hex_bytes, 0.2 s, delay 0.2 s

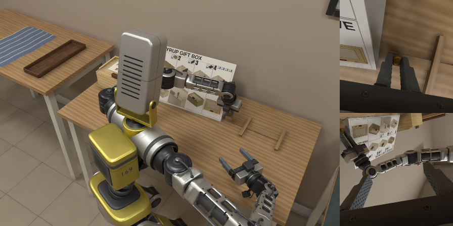R 247 990 837, -47 4 88, -88 0 -47, 90. L 303 1089 1208, 20 93 32, 86 0 -51, 15. Base. Camera 1150, 0 67 74, 100 0 0

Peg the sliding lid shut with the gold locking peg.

8008008008008008002E58297F8792800800800FFF800800800
